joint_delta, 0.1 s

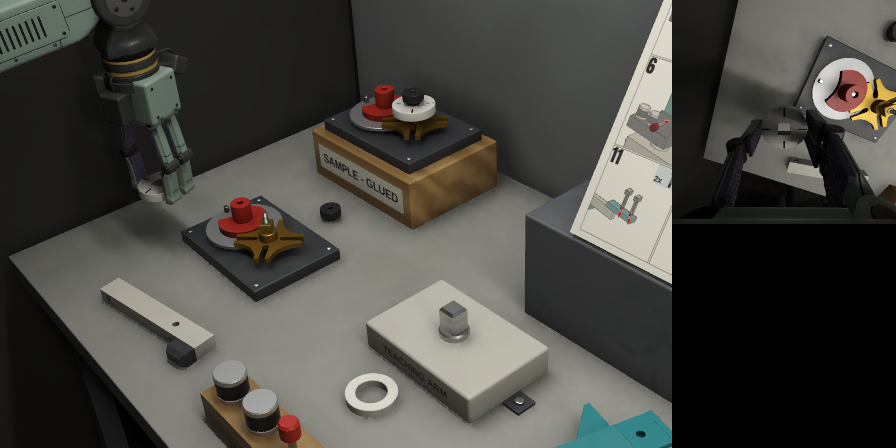R joints -75 99 83 99 80 96 -28, 690 218 93, 0 1 -100, 6 -100 -1, 54. Torso joints 618. Base. Camera 12 -597 664, 66 52 -54, 57 -82 -10

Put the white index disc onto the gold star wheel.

R527511496513482498404491 B500500500
